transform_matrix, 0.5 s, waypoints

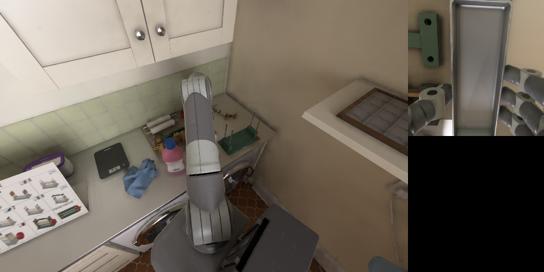R 539 -517 78, 0 0 -100, -26 -97 0, 56, tips 0 -40 175, 30 39 178, 0 39 178, -30 39 178. Base. Head -49 49. Camera -8 98 862, 43 -49 -76, -75 -66 0
matrix: 0.967 -0.256 -0.003 0.539 -0.256 -0.967 0.001 -0.517 -0.003 0.000 -1.000 0.078; gripper: 0.056; thumb: 0.000 -0.040 0.175; index: 0.030 0.039 0.178; middle: 0.000 0.039 0.178; ring: -0.030 0.039 0.178
base: 0.000 0.000 0.000
head: -0.849 0.860

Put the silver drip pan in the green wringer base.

matrix: 0.676 -0.737 0.007 0.470 -0.737 -0.675 0.027 -0.530 -0.015 -0.023 -1.000 0.169; gripper: 0.041; thumb: 0.000 -0.010 0.166; index: 0.030 0.022 0.174; middle: 0.000 0.023 0.174; ring: -0.030 0.021 0.174
head: -0.847 0.861
